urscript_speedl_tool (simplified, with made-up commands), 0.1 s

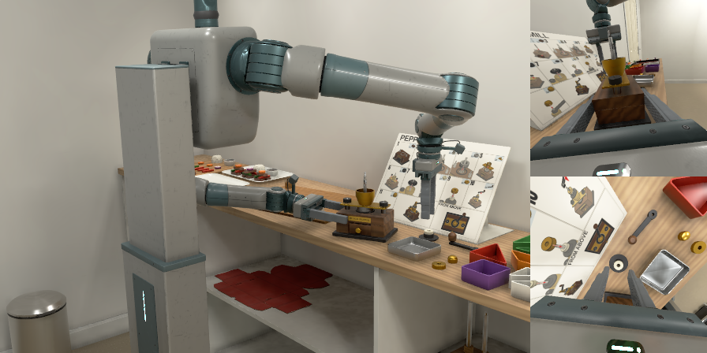R 462 526 1776, 0 100 0, -47 0 -88, 44. L 244 550 1862, 87 9 -48, -48 0 -88, 100. Base. Camera 607, -1 22 98, 100 3 0

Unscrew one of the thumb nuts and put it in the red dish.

right: speedl(in_tool([-0.085, -0.007, -0.188, 0.00, 0.00, 0.00]), a=5)
right: rq_move(168)
left: speedl(in_tool([0.000, 0.000, 0.000, 0.00, 0.00, 0.00]), a=5)
left: rq_move(76)
set_base([0.000, 0.000, 0.00])
